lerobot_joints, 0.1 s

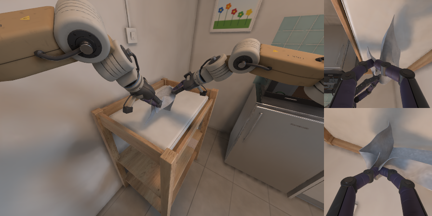R joints 118 38 -99 88 -46 -1 2, 615 -171 1078, 68 43 -59, -69 66 -31, 0, tips 0 -5 145, 0 8 147. L joints 122 1 -88 77 -68 4 43, 497 -54 1073, 46 -41 -79, 65 76 -2, 0, tips 0 0 142, 0 -11 148. Torso joints 416. Head -10 33. Camera 118 -17 1305, 82 -15 -55, -17 -98 0
{"right_j1.pos": 117.6, "right_j2.pos": 37.6, "right_j3.pos": -99.2, "right_j4.pos": 88.4, "right_j5.pos": -46.0, "right_j6.pos": -0.8, "right_j7.pos": 1.9, "right_grip.pos": 0, "right_thumb_x.pos": 0.0, "right_thumb_y.pos": -4.5, "right_thumb_z.pos": 145.3, "right_index_x.pos": 0.0, "right_index_y.pos": 8.4, "right_index_z.pos": 146.9, "left_j1.pos": 121.7, "left_j2.pos": 1.1, "left_j3.pos": -87.7, "left_j4.pos": 77.1, "left_j5.pos": -68.3, "left_j6.pos": 3.8, "left_j7.pos": 43.0, "left_grip.pos": 0, "left_thumb_x.pos": 0.0, "left_thumb_y.pos": 0.0, "left_thumb_z.pos": 142.0, "left_index_x.pos": 0.0, "left_index_y.pos": -10.7, "left_index_z.pos": 148.5, "t1.pos": 415.8, "pan.pos": -10.0, "tilt.pos": 33.1}

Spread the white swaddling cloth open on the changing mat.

{"right_j1.pos": 116.4, "right_j2.pos": 35.4, "right_j3.pos": -99.2, "right_j4.pos": 86.5, "right_j5.pos": -41.3, "right_j6.pos": -4.7, "right_j7.pos": -2.0, "right_grip.pos": 0, "right_thumb_x.pos": 0.0, "right_thumb_y.pos": 24.6, "right_thumb_z.pos": 125.4, "right_index_x.pos": 0.0, "right_index_y.pos": -33.1, "right_index_z.pos": 115.3, "left_j1.pos": 123.7, "left_j2.pos": 2.8, "left_j3.pos": -90.2, "left_j4.pos": 73.1, "left_j5.pos": -66.5, "left_j6.pos": 7.7, "left_j7.pos": 30.0, "left_grip.pos": 0, "left_thumb_x.pos": 0.0, "left_thumb_y.pos": -22.4, "left_thumb_z.pos": 127.6, "left_index_x.pos": 0.0, "left_index_y.pos": 34.3, "left_index_z.pos": 114.6, "t1.pos": 415.8, "pan.pos": -10.0, "tilt.pos": 33.1}
